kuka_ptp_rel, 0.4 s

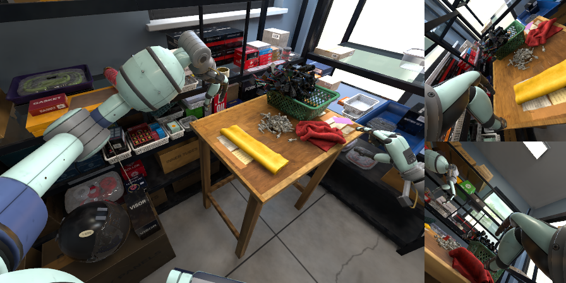R joints 77 58 -119 66 -117 -65 -158, 653 -362 807, 75 56 -35, 20 31 93, 41, tips 15 8 125, 15 85 126, 7 44 75, -10 40 66. L joints 71 26 -53 89 47 -85 19, 661 122 883, 7 16 -99, -90 44 1, 41, tips 15 -8 124, 15 -85 125, 6 -43 74, -10 -40 66. Torso joints 254. Camera 128 17 1205, 72 15 -68, 21 -98 0

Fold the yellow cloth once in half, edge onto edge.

R: PTP_REL {A1 -0.12, A2 -0.14, A3 -0.01, A4 -0.32, A5 0.02, A6 -0.15, A7 0.17}
L: PTP_REL {A1 0.45, A2 -2.71, A3 -1.81, A4 -3.99, A5 -1.06, A6 3.01, A7 -4.31}
L: GRIP(36.7)
L: SET_thumb({thumb_x 0.0, thumb_y -3.3, thumb_z 0.1})
L: SET_index({index_x -0.1, index_y 3.4, index_z -0.1})
